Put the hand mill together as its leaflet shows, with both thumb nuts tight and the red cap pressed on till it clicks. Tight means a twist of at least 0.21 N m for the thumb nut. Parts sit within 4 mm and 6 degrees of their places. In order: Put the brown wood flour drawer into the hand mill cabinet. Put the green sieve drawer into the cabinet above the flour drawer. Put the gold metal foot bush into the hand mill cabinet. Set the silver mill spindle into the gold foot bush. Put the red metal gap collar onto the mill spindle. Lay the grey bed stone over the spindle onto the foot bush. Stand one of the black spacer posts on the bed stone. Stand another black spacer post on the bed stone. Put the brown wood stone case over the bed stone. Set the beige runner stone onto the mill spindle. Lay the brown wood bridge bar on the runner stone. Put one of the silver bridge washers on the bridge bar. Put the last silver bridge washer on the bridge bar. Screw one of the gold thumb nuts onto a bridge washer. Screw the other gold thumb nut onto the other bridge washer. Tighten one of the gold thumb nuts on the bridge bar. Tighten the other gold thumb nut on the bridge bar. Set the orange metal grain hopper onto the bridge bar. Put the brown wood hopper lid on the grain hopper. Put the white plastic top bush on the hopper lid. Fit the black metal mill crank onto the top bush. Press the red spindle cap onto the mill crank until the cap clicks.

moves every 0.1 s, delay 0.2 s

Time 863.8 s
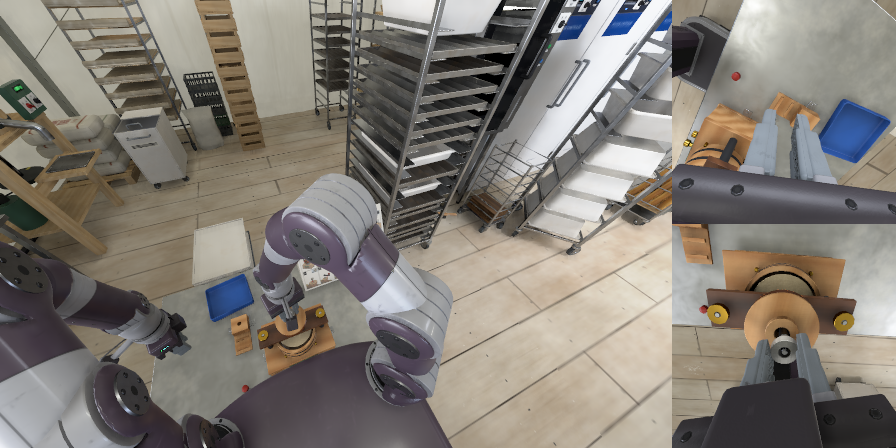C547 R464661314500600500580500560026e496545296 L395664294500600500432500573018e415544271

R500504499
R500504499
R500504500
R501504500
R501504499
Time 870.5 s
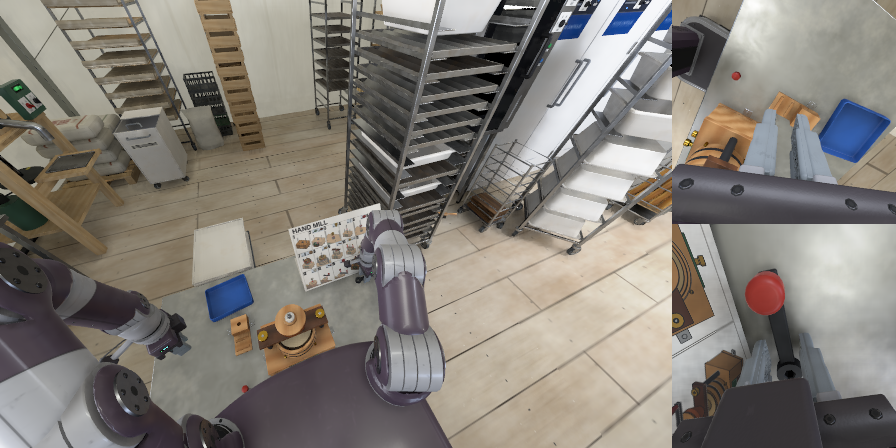C547 R531731383500600499540500408031e531611352 L395664293500600500432500573018e415544270

R500499499500500500468
hold
hold
hold
hold
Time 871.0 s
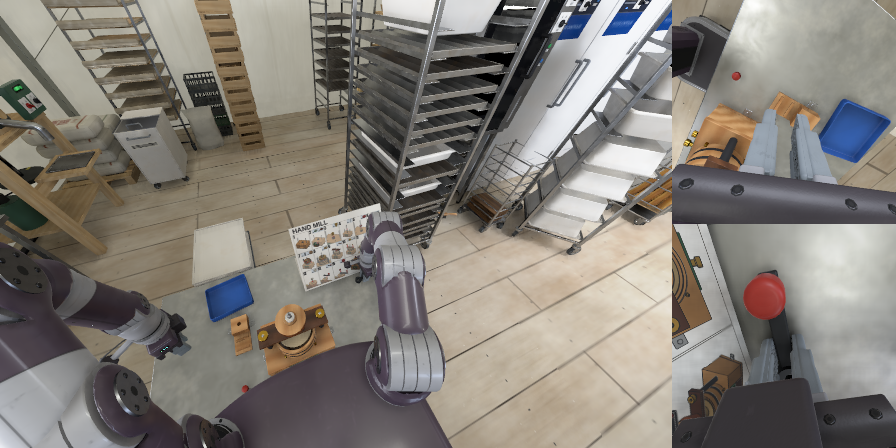C547 R531731383500600500540500408015e531611353 L395664293500600500432500573018e415544271

hold
R498487497
R495474493
R486465484
R477462473500501500500
R470460467
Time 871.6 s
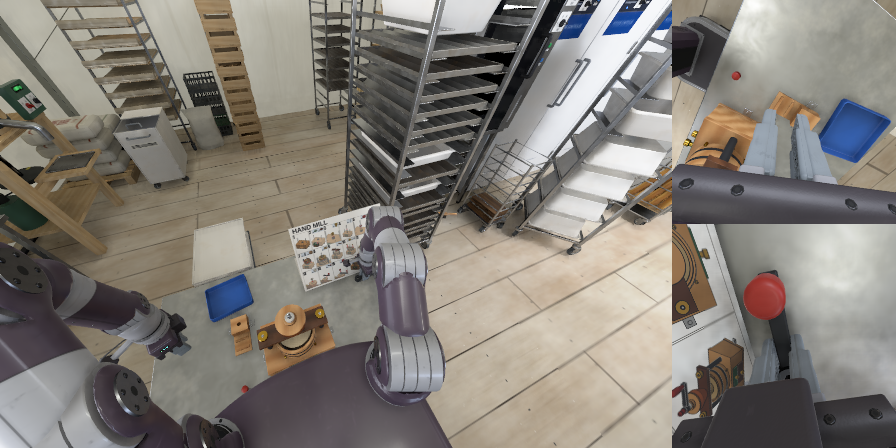C547 R528723379500600500540500408015e528601351 L395664293500600500432500573018e415544270

R467460464
R467460463
R468460463499501500500
R468460463
R468460462
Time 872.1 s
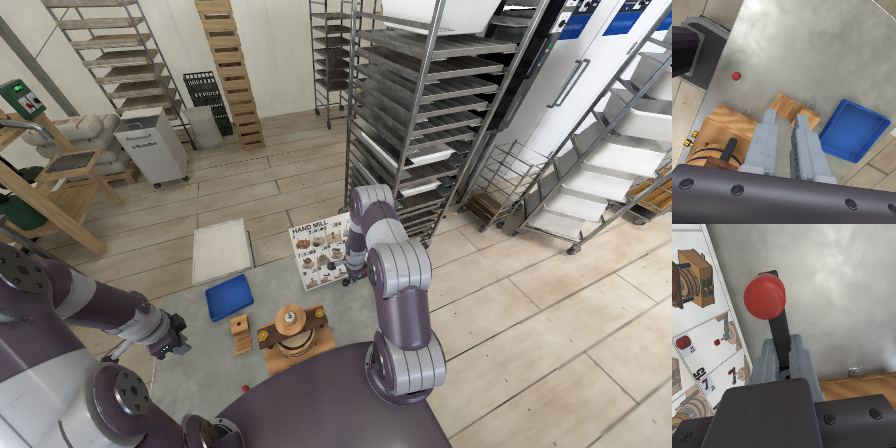C547 R513704364500600501539501408015e519582344 L395664293500600500432500573018e415544271

R468459461
R468459462
R467459462499501500500
R467460463
R468460464
